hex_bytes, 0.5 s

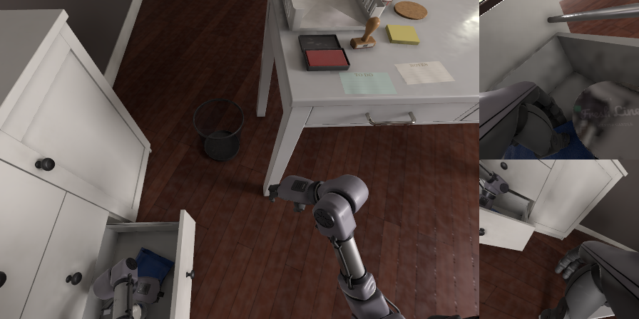R 142 658 195, 0 100 0, -87 0 50, 60, tips 15 9 125, 24 84 125, 5 84 125, -11 40 66, -27 37 60. L -350 1007 -76, -13 99 -6, -97 -12 21, 12, tips 15 -33 124, 22 -61 125, 5 -60 125, -11 -40 65, -27 -39 58. Base. Head -20 62. Camera 1144, 0 88 47, 100 0 0

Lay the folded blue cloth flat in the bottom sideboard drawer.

8008008008008008005F68008008008008008008008008008008008008008008008067B07F88677E77E8C197FA80B7FD8067E58008007E580180080080080180180E800800800800800
